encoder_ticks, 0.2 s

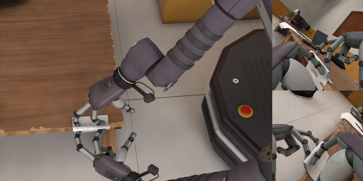R joints -48 85 -32 81 4 -4 26, 665 95 329, 0 0 -100, 97 25 0, 108, tips 16 -37 131, 21 53 141, 3 121 141, -8 24 71, -22 27 64. L joints 47 103 29 56 -124 -61 94, 664 123 301, 0 -100 -9, -97 2 -25, 108, tips 16 37 131, 21 -52 140, 4 -120 140, -8 -24 71, -21 -27 64. Torso joints 153. Camera 730 756 1400, -13 -57 -81, -99 13 6
1499,3013,1680,2973,2094,2005,2339,108,16,-37,131,21,53,141,3,121,141,-8,24,71,-22,27,64,2585,3225,2379,2683,641,1357,3117,108,16,37,131,21,-52,140,4,-120,140,-8,-24,71,-21,-27,64,153

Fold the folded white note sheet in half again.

1498,3009,1681,2974,2092,2008,2338,108,16,-38,131,21,53,141,4,121,141,-8,24,71,-22,27,64,2586,3221,2380,2689,640,1358,3117,109,16,37,132,21,-53,141,5,-120,140,-8,-23,72,-21,-27,64,153
